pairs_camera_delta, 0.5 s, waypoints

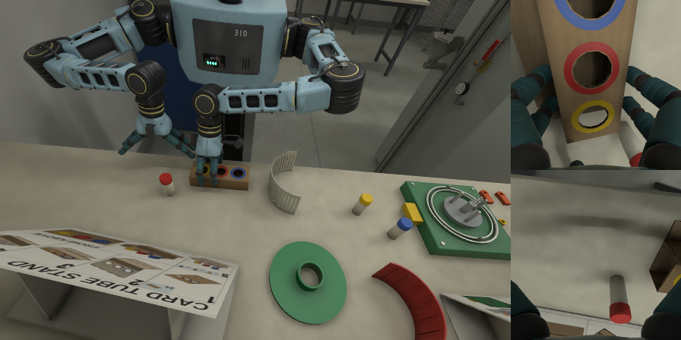R -278 -48 688, -14 72 68, 99 5 15, 112, tips 18 -95 113, 19 95 113, -19 94 113, -19 -94 113. L -132 13 693, -9 82 56, -4 56 -83, 65, tips 18 32 130, 19 -49 131, -19 -49 131, -19 36 131. Base. Camera 574, 8 -65 -75

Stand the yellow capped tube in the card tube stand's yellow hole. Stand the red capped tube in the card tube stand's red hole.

R: position x=+0 y=+0 z=+0 thumb thumb_x=-1 thumb_y=+1 thumb_z=+1 index index_x=+0 index_y=-1 index_z=+1 middle middle_x=+0 middle_y=+0 middle_z=+0 ring ring_x=+0 ring_y=+1 ring_z=+0 | L: position x=+1 y=-3 z=+0 rotation rx=-0.2 ry=-0.1 rz=+0.0 grip=+28 thumb thumb_x=+0 thumb_y=+20 thumb_z=+1 index index_x=+0 index_y=-7 index_z=+0 middle middle_x=+0 middle_y=-8 middle_z=+0 ring ring_x=+0 ring_y=+16 ring_z=+0 | base forward=+0 left=+0 turn_left=+0.0
